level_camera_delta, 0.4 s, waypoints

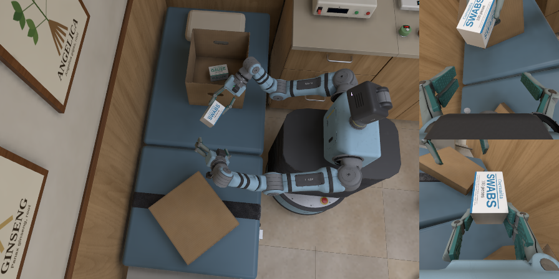R 8 1348 631, -62 56 -55, -78 -39 49, 59. L -20 1359 447, -19 63 75, 87 46 -17, 120. Camera 2211, -2 94 33, 100 2 0

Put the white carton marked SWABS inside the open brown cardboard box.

R472462634488541473497 L457546431509452490500
